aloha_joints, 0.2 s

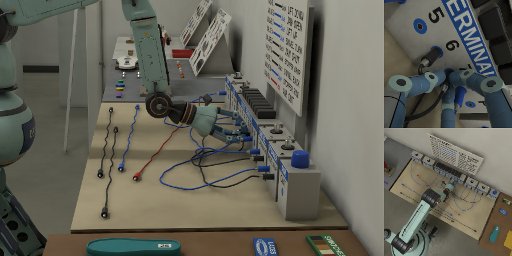R joints 6 57 105 -8 -59 62, 661 -49 835, 94 2 -35, 19 -86 48, 7, tips 0 -13 145, 8 5 144, -11 6 145. Torso joints 280. Base. Camera 401 -1763 1344, 7 96 -28, 100 -6 2
[0.112, 0.990, 1.838, -0.148, -1.038, 1.083, 0.05, 0.000, -0.013, 0.145, 0.008, 0.005, 0.144, -0.011, 0.006, 0.145, 0.280, 0.000, 0.000, 0.000]

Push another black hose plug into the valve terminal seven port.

[0.109, 0.999, 1.810, -0.144, -1.023, 1.085, 0.06, 0.000, 0.006, 0.134, -0.013, -0.007, 0.128, 0.013, -0.008, 0.127, 0.280, 0.000, 0.000, 0.000]
